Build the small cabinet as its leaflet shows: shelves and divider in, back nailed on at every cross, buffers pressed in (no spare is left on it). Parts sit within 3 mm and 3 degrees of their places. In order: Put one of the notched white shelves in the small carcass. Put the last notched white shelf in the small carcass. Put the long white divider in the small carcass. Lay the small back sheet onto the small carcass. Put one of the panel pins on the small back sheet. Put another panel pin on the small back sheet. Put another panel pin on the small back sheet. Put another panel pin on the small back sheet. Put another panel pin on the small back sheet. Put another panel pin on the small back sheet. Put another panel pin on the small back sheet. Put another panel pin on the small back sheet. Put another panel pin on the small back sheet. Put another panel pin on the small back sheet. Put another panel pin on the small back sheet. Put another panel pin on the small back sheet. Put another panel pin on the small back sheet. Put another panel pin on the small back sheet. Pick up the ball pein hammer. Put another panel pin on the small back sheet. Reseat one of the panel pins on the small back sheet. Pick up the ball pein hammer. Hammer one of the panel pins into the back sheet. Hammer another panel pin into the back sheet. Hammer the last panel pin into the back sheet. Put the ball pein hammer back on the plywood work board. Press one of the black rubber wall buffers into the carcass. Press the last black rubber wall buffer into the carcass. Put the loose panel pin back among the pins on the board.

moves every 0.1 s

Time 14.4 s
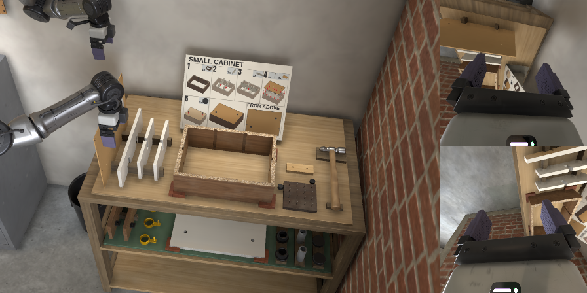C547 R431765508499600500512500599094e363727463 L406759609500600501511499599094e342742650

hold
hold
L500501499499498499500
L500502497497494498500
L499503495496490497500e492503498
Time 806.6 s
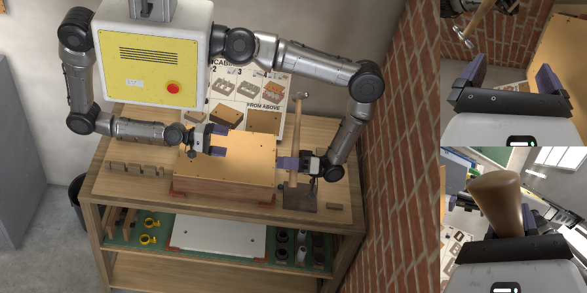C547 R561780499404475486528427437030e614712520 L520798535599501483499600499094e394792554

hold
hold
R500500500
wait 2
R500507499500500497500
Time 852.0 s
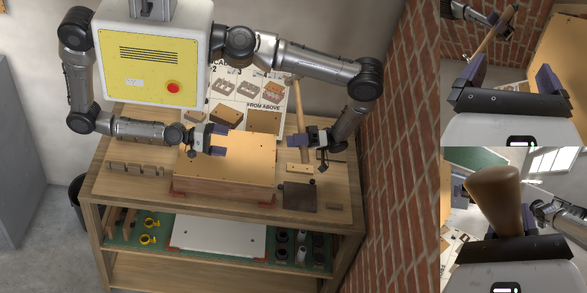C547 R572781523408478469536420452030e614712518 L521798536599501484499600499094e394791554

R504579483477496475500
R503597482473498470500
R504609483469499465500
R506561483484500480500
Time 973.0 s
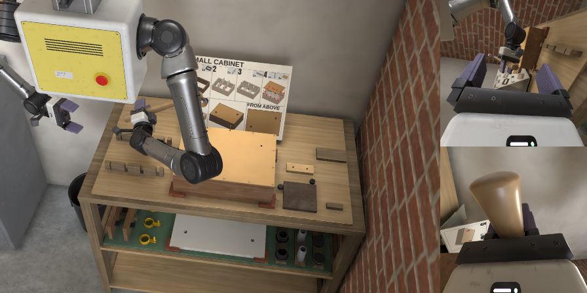C547 R444792583488485598452414481030e499768484 L387801559590501455499600500094e291744603

R535427511519505471500
R515469504
hold
R499499500501500499500
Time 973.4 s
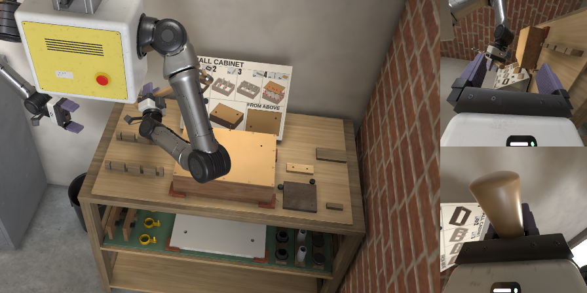C547 R451779584488476596439425474030e504763480 L387801559590501455499600500094e291744603

R501500502500500497500
R500507501497499500500
R493546499488497515500
R486591498477494532500
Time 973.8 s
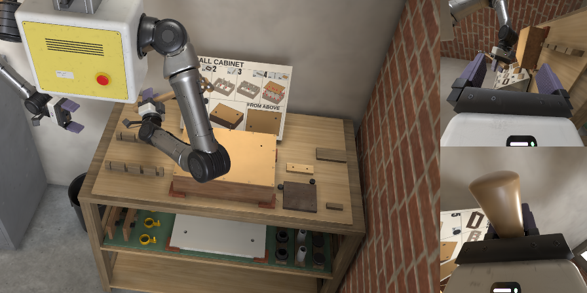C547 R449791584488483598453414479030e504765482 L387801559590501455499600500094e291744603

R482622498470495544500
R482615497471498539500
R481528493492500505500e484508504
R483433489514500475500
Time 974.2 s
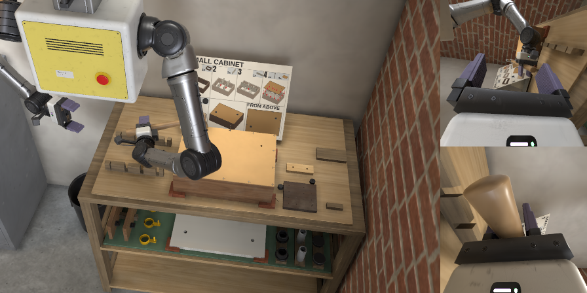C547 R443822584488503599485401501034e498775493 L387801559590501455499600500094e291744603

R511381496526503459500
R539382508528506456500
R536426510519505471500
R515469504
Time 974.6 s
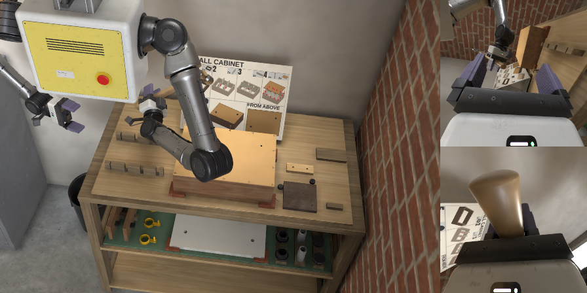C547 R451781584487477597439425474030e505763481 L388801559590501455499600500094e291744603

hold
hold
R493546502488497515500
R486594501476493533500
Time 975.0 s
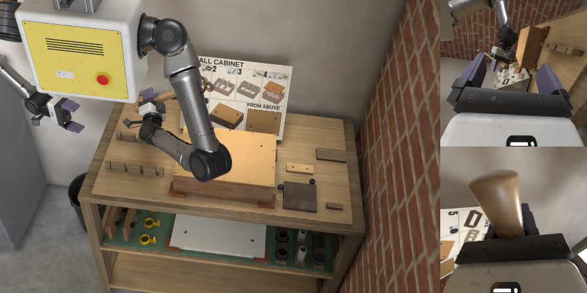C547 R450791584488483598453414480030e505765483 L388801559590501455499600500094e291744603

R479626500469495546500
R480613500470498539500
R480527495491499505500
R484432491514500475500
